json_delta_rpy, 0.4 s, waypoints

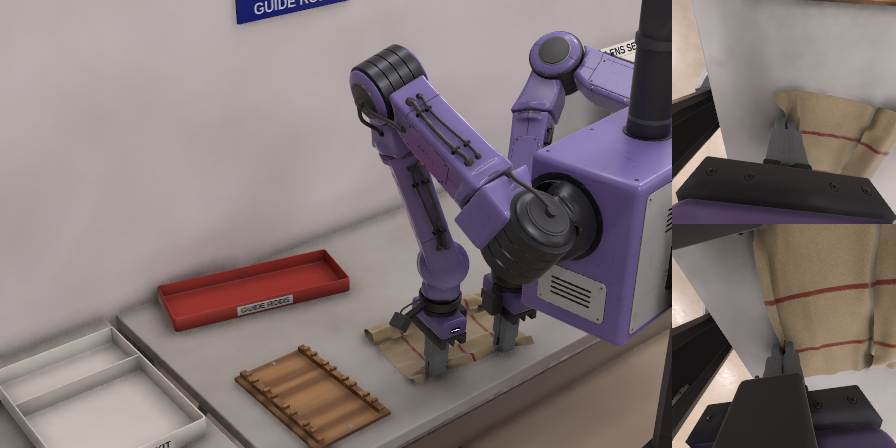R 272 -7 813, 5 -1 -100, 96 -28 5, 6. L 311 132 813, 5 -2 -100, 96 -28 6, 2. Base. Camera -582 1209 1815, 64 -61 -46, -70 -72 -2

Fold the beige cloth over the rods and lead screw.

{"right": {"position": {"x": 4.2, "y": -2.3, "z": -1.1}, "grip": 0.05}, "left": {"position": {"x": 3.7, "y": -0.1, "z": -1.0}, "rotation": {"roll": 0.0, "pitch": 0.1, "yaw": 0.0}, "grip": 0.03}, "base": {"forward": 0.1, "left": 0.0, "turn_left": 0.0}}
